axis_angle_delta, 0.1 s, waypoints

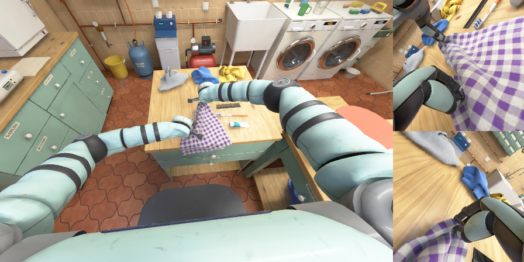R 633 -100 856, 3 0 -100, 99 -13 3, 0, tips 9 41 101, 18 45 104, 2 47 106. L 464 -13 832, -2 0 -100, -97 24 2, 0, tips 12 -43 98, 15 -50 104, 4 -45 101. Base. Head -6 54. Camera 98 -7 1423, 53 -6 -85, -10 -100 1

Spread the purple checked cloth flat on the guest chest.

right position: 0.0 0.1 0.0; rotation: 0.16 0.99 -0.01 0.8; thumb: 0.6 1.5 -0.8; index: -0.2 -1.3 -0.6; middle: 0.2 -1.0 -0.6
left position: -0.1 0.1 0.0; rotation: 0.18 -0.27 -0.95 0.3; thumb: 0.4 -1.5 -0.8; index: 0.2 1.9 -0.9; middle: 0.0 0.3 -0.1
base: 0.0 0.0 0.0
head: 0.1 -0.3
